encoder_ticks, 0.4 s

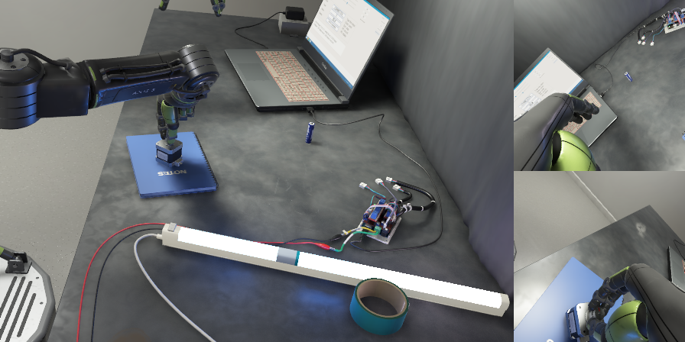R joints 80 14 -84 51 117 -75 -76, 550 -21 70, 0 1 -100, -30 95 1, 7, tips 15 36 123, 23 58 124, 6 58 124, -10 43 56, -22 42 51. L joints 78 37 -50 95 53 -98 42, 574 201 260, 0 0 -100, -100 0 0, 96, tips 15 12 123, 21 -106 124, 4 -106 125, -13 -107 122, -28 -104 102. Torso joints 330. Camera 614 -959 644, 10 82 -56, 99 -5 11
2961,2210,1088,2633,3378,1190,1179,7,15,36,123,23,58,124,6,58,124,-10,43,56,-22,42,51,2939,2466,1483,3126,2654,936,2521,96,15,12,123,21,-106,124,4,-106,125,-13,-107,122,-28,-104,102,330

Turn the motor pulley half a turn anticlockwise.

2957,2211,1087,2635,3377,1193,1179,9,15,34,123,23,60,124,6,61,124,-10,43,56,-22,42,51,2940,2465,1483,3125,2654,936,2521,96,15,12,123,21,-106,124,4,-106,125,-13,-107,122,-28,-104,102,330
